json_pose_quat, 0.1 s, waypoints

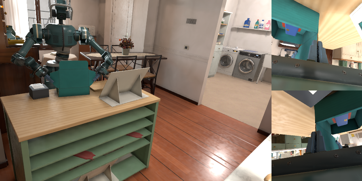R 568 -155 135, 27 67 -69, -94 34 -4, 2. L 580 175 132, 22 -69 -69, 96 27 4, 2. Base. Camera 2098 -286 663, -81 47 -36, 47 88 10
{"right": {"position": [0.568, -0.155, 0.135], "rotation": [0.333, -0.535, 0.746, 0.213], "gripper": 0.002}, "left": {"position": [0.580, 0.175, 0.132], "rotation": [0.324, 0.562, 0.727, -0.224], "gripper": 0.002}, "base": [0.000, 0.000, 0.000]}

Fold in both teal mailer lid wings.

{"right": {"position": [0.540, -0.136, 0.129], "rotation": [0.408, -0.300, 0.855, 0.107], "gripper": 0.000}, "left": {"position": [0.550, 0.159, 0.127], "rotation": [0.403, 0.331, 0.845, -0.121], "gripper": 0.000}, "base": [-0.001, 0.000, 0.000]}
